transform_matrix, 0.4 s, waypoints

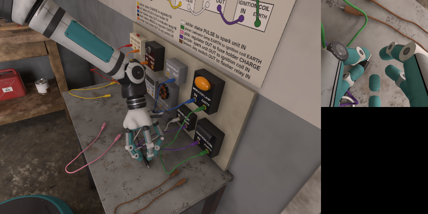R 503 -396 55, -18 -50 -85, -80 58 -16, 35, tips 0 -25 146, 24 -8 147, 15 21 147, -15 21 146, -24 -8 147. Base. Camera 216 -711 553, 59 55 -59, 71 -70 5
matrix: -0.571 -0.800 -0.184 0.503 -0.649 0.577 -0.496 -0.396 0.503 -0.164 -0.849 0.055; gripper: 0.035; thumb: 0.000 -0.025 0.146; index: 0.024 -0.008 0.147; middle: 0.015 0.021 0.147; ring: -0.015 0.021 0.146; little: -0.024 -0.008 0.147
base: 0.000 0.000 0.000

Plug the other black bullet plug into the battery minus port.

matrix: -0.583 -0.791 -0.188 0.504 -0.649 0.592 -0.478 -0.397 0.490 -0.157 -0.858 0.021; thumb: 0.000 -0.025 0.147; index: 0.023 -0.007 0.146; middle: 0.014 0.020 0.147
